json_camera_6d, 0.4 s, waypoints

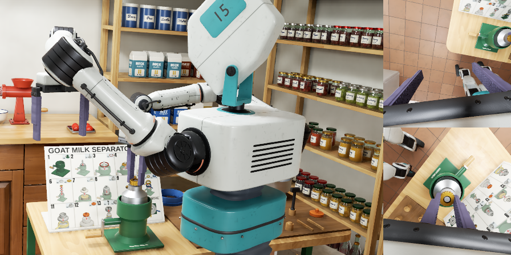R -184 173 1679, -8 98 20, -85 -17 50, 33. L -360 16 1402, -8 98 20, 72 -8 69, 128. Base. Camera 1530, 8 -98 -20
{"right": {"position": [-0.184, 0.173, 1.679], "rotation": [-0.525, 0.129, -0.842, -0.848, -0.173, 0.502], "gripper": 0.033}, "left": {"position": [-0.360, 0.016, 1.402], "rotation": [-0.686, -0.199, 0.700, 0.723, -0.078, 0.687], "gripper": 0.128}, "base": [0.000, 0.000, 0.000]}

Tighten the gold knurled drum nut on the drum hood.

{"right": {"position": [-0.184, 0.174, 1.680], "rotation": [-0.987, -0.054, -0.154, -0.140, -0.204, 0.969], "gripper": 0.000}, "left": {"position": [-0.361, 0.017, 1.402], "rotation": [-0.686, -0.199, 0.700, 0.723, -0.078, 0.687], "gripper": 0.128}, "base": [0.000, 0.000, 0.000]}
